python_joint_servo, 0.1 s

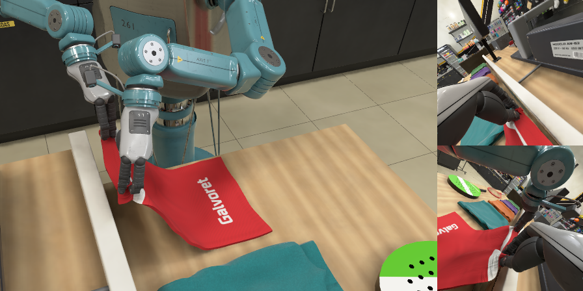R joints 106 1 -88 75 -113 50 -145, 583 163 988, 15 17 -98, 65 73 22, 1, tips 15 35 125, 21 50 126, 5 52 126. L joints 86 34 -53 81 34 -90 71, 698 273 990, 19 -13 -97, -80 -59 -8, 0, tips 15 -37 125, 22 -51 126, 3 -49 126. Torso joints 219. Camera 1163 611 1561, -71 -26 -65, -38 93 4
right.servo_j([1.845, 0.010, -1.529, 1.306, -1.977, 0.867, -2.524])
right.gripper.move(0.001)
right.move_thumb(0.015, 0.035, 0.125)
right.move_index(0.021, 0.050, 0.126)
right.move_middle(0.005, 0.052, 0.126)
left.servo_j([1.498, 0.588, -0.922, 1.421, 0.598, -1.574, 1.236])
left.gripper.move(0.000)
left.move_thumb(0.015, -0.037, 0.125)
left.move_index(0.022, -0.051, 0.126)
left.move_middle(0.003, -0.049, 0.126)
torso.move(0.219)

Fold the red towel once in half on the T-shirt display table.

right.servo_j([1.854, 0.020, -1.519, 1.301, -1.967, 0.864, -2.536])
right.gripper.move(0.000)
right.move_thumb(0.021, 0.077, 0.103)
right.move_index(0.018, 0.023, 0.111)
right.move_middle(0.005, 0.037, 0.118)
left.servo_j([1.512, 0.577, -0.915, 1.404, 0.598, -1.559, 1.221])
left.move_thumb(0.020, -0.080, 0.103)
left.move_index(0.018, -0.024, 0.111)
left.move_middle(0.006, -0.035, 0.118)
